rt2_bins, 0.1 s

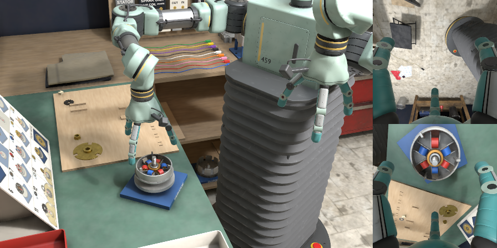R 529 -142 914, 0 1 -100, 81 -59 0, 142, tips 0 -83 146, 71 41 147, -70 41 147. L 401 273 1133, 0 0 -100, 0 -100 0, 142, tips 0 82 147, 71 -41 147, -71 -41 147. Base. Camera 1159 589 1601, -62 -57 -54, -68 73 2

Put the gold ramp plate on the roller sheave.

0 129 124 130 128 128 120 0 128 129 129 127 127 128 129 128 128 128 128 128 128 128 128 0 128 128 128 128 128 128 128 128 128 128 128 128
